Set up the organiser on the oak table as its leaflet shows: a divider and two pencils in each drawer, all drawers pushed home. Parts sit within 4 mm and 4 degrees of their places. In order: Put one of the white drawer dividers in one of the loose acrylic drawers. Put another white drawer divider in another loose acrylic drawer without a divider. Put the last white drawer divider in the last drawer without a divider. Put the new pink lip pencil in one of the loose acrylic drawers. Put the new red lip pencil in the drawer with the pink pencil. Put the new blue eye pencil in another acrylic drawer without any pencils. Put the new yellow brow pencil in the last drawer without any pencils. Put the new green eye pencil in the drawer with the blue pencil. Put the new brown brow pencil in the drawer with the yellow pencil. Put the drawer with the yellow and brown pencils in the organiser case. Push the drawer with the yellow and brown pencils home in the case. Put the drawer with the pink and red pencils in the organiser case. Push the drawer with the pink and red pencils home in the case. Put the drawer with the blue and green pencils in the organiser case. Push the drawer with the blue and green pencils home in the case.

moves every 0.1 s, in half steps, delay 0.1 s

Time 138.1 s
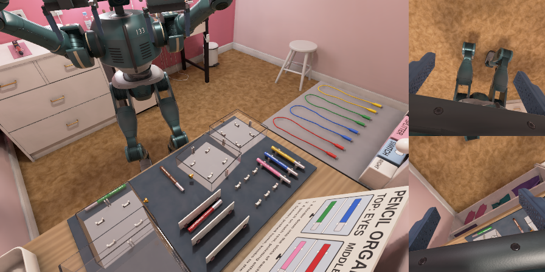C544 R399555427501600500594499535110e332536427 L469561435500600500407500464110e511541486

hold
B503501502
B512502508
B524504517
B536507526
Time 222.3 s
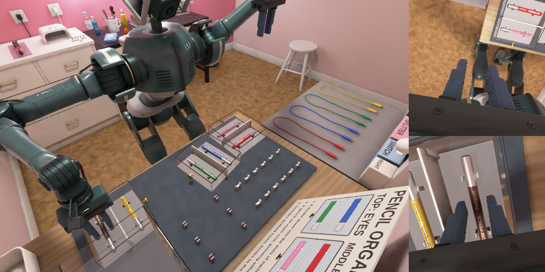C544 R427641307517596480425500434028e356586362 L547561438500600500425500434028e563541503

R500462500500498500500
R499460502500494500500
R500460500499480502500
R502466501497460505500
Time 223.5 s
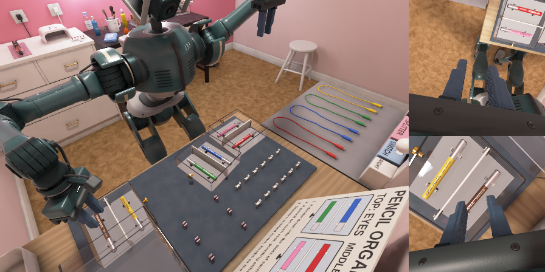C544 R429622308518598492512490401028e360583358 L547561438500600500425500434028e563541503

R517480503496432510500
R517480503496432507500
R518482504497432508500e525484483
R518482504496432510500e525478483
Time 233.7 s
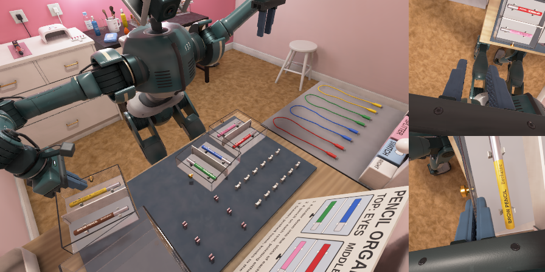C544 R412620330526594522553505416003e349590372 L547561438500600500425500434028e563541503

R487518483502476501500
R497538479503480502500
R506552475505486503500
R515546472504492505500
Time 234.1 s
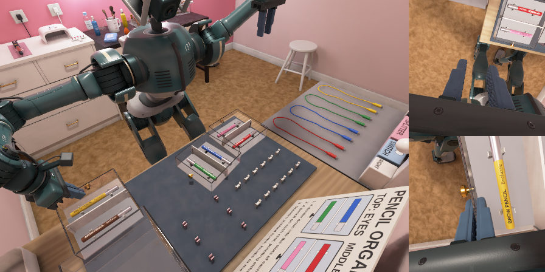C544 R410627326520594529567508426003e351588368 L547561438500600500425500434028e563541503

R520530468502498504500
R521516471
R517506477500502500500
R510500487
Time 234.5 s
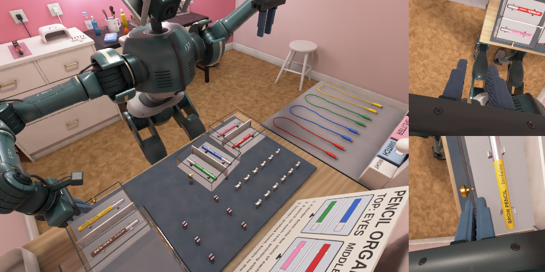C544 R414633320517593532568512427003e357586361 L547561438500600500425500434028e563541503

hold
hold
hold
R502498497501500498500
R506498494
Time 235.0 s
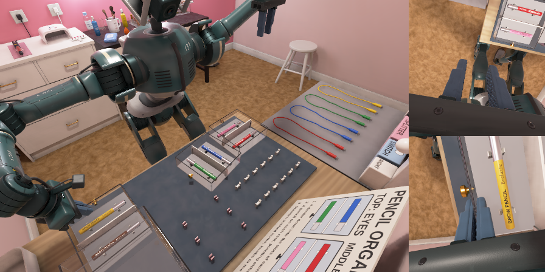C544 R415633319517593531567512427003e358585360 L547561438500600500425500434028e563541503

R508498495
R506498494
R506498494
R505498496498504499500
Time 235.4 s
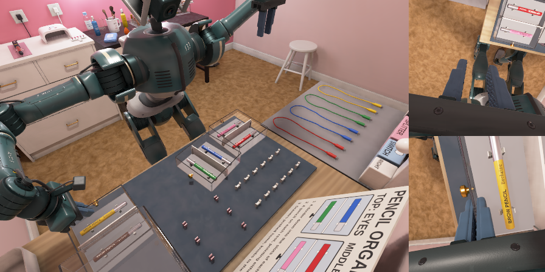C544 R416633317517593532567513427003e360585358 L547561438500600500425500434028e563541503

R506496499
R506492499
R507492497501502498500
R507496493
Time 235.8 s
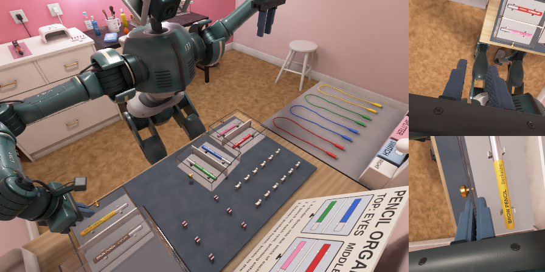C544 R417632317517593532566513426003e360585358 L547561438500600500425500434028e563541503

R507500493497500498500
R507502493
R506502494495500497500
hold
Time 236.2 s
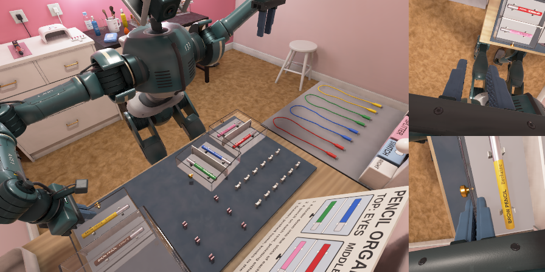C544 R419632316518593532565513425003e361584357 L547561438500600500425500434028e563541503

hold
hold
R507504493496500495500
R512510484491500492500
R518514478489500491500
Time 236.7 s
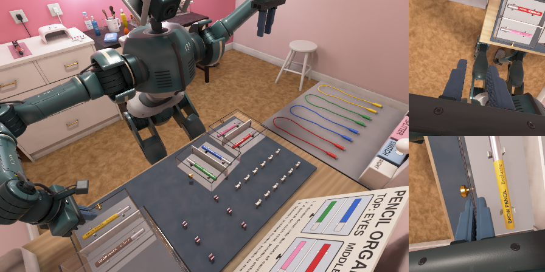C544 R419633315519593531565511425003e361584357 L547561438500600500425500434028e563541503

R522514472489500491500
R527514468489500491500e518490486
R532510464490500494500e526488481
R534506460493500496500e536486473
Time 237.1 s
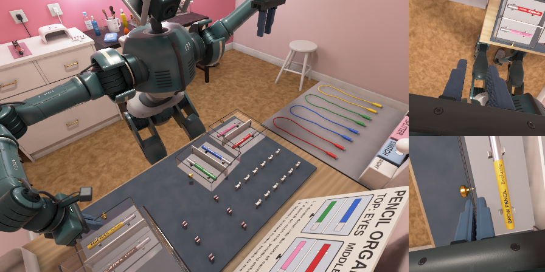C544 R424637309525594524566502425003e364583355 L547561438500600500425500434028e563541503

R537502459
R531500465
R522500476
R511500486
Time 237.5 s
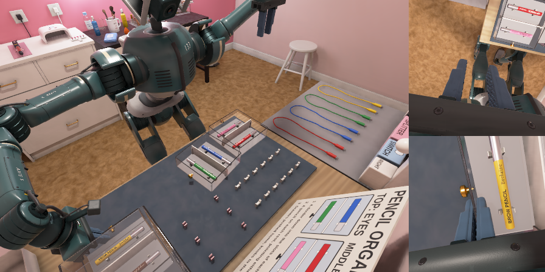C544 R432638301526594522566499425003e372581349 L547561438500600500425500434028e563541503

hold
hold
hold
R499500502500500500515
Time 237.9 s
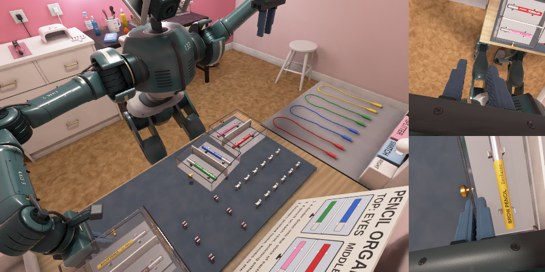C544 R433638299526594522566499425003e374580347 L547561438500600500425500434028e563541503

R500500500500500500511
hold
R500500500
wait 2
R500490500
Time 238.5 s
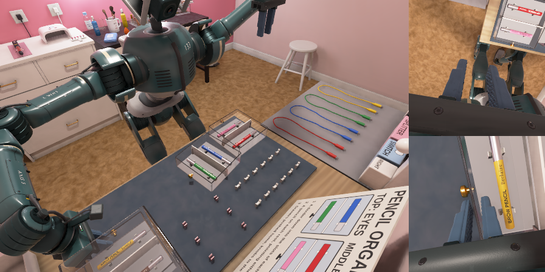C544 R433638299526594522566499425014e374580347 L547561438500600500425500434028e563541503

R500474500
R499458502
R498450503498500499500
R496458510493504493500
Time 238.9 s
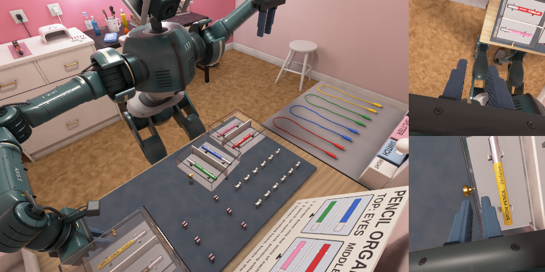C544 R433633299526594522566499425014e373580348 L547561438500600500425500434028e563541503

R493478519483508485500
R490494527477510481500
R490502531474512477500
R492508532473514476500
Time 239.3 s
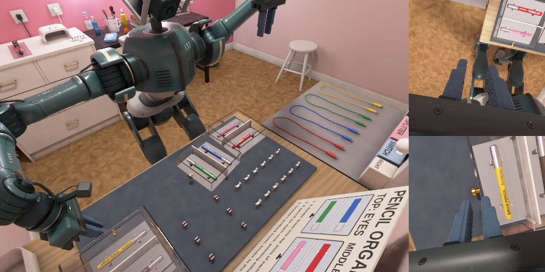C544 R431627303536593510561485423014e363582355 L547561438500600500425500434028e563541503

R494516529473514476500
R498528522474512477500
R502544515476510478500e462532561
R505546508481510481500
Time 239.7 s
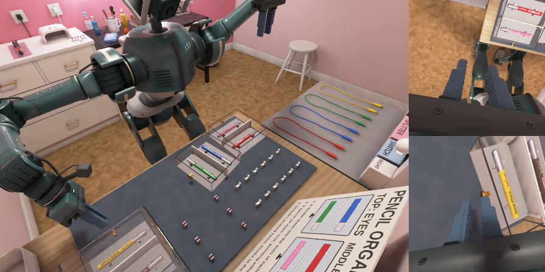C544 R430631309551585487549459423014e350589370 L547561438500600500425500434028e563541503

R510536499485508486500
R514522490491504492500
R520510479
R526502469
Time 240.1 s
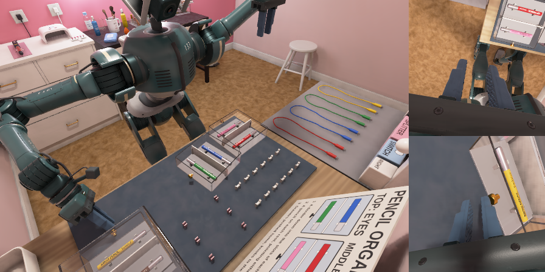C544 R432639309559577475539446426014e347592376 L547561438500600500425500434028e563541503

R532500464
R534500460
R534500460
R527502468
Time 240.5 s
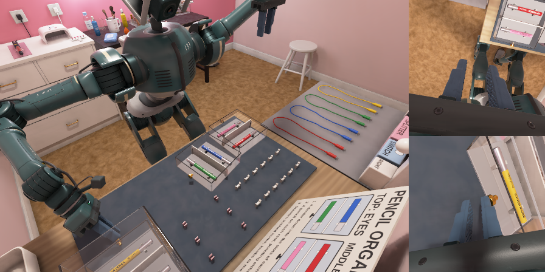C544 R438639302559577475539445426013e352589367 L547561438500600500425500434028e563541503

R518502478
R511500486
R508500491
R506500494
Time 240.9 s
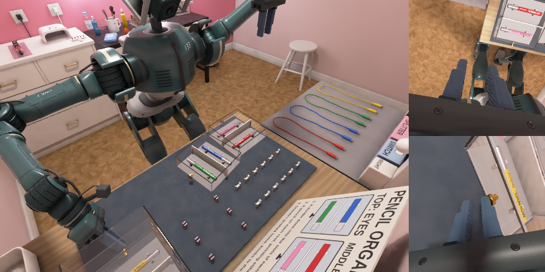C544 R443639296559577475540445426013e356587362 L547561438500600500425500434028e563541503

hold
hold
R492494509
R482486524
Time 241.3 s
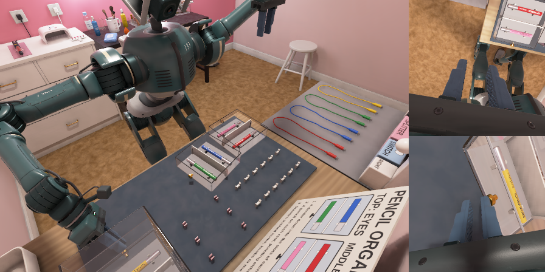C544 R443639296559577475540446426013e357586361 L547561438500600500425500434028e563541503

R482462543503500502500
R490440557506498506500
R504432569507496507500
R521438577509494508500e496506507
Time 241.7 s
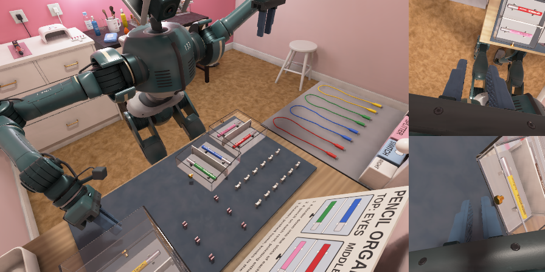C544 R441629306557579477541448425014e352588367 L547561438500600500425500434028e563541503

R540458584511494509500e509500489
R556482587511494509500
R564496590511496509500
R564500590509496508500
